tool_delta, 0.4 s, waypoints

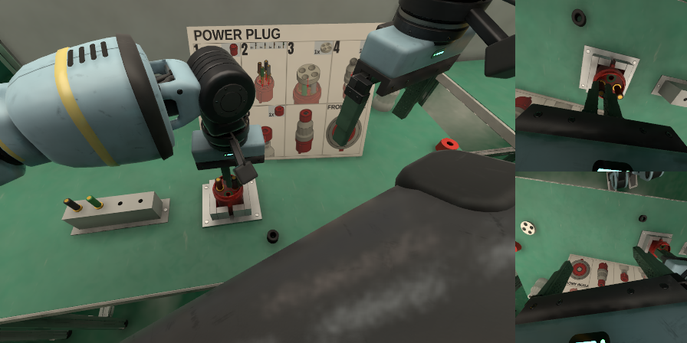R 169 212 244, 0 100 0, -88 0 -47, 110. L -47 362 242, 0 100 0, -99 0 -15, 10. Camera 452, 0 81 59, 100 0 0

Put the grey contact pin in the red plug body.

R500500500 L500500498500500500490
